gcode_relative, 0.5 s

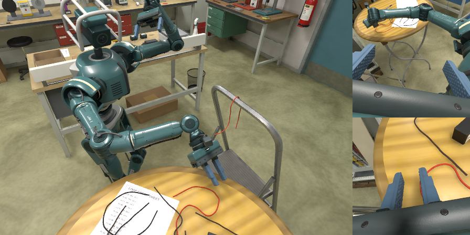R 682 -433 340, 62 -50 -60, -62 -78 0, 26. L 262 67 615, 19 -89 -41, -94 -4 -34, 110. Camera 649 -896 974, -19 74 -64, 97 26 1

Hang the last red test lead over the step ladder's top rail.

T1 G91 G1 X2.2 Y-16.4 Z-42.8 A0.1 B0.1 C-3.0 S25.8
